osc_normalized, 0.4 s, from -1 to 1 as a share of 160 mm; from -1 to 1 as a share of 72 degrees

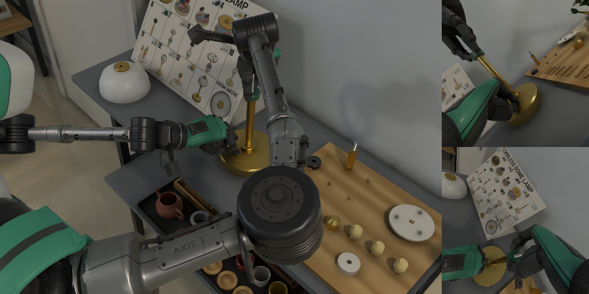R 605 -104 188, 0 -1 -100, 87 50 0, 25, tips 14 25 124, 23 62 125, 6 67 126, -10 43 56, -22 42 51. L 565 -94 21, 46 -24 -86, -76 40 -51, 0, tips 9 -54 119, 16 -58 127, 6 -44 70, -10 -42 61, -21 -40 56. Base. Camera -13 -540 770, 55 45 -71, 64 -77 1

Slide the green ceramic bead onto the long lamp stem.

[0.000, 0.000, -0.010, 0.000, 0.000, 0.000, 0.80, 0.000, 0.000, 0.000, 0.000, 0.000, 0.000, 0.000, 0.000, 0.000, 0.000, 0.000, 0.000, 0.000, 0.000, 0.000, 0.000, 0.000, 0.000, 0.000, 0.000, 0.000, 0.99, 0.000, 0.000, 0.000, 0.000, 0.000, 0.000, 0.000, 0.000, 0.000, 0.000, 0.000, 0.000, 0.000, 0.000, 0.000, 0.000, 0.000, 0.000]
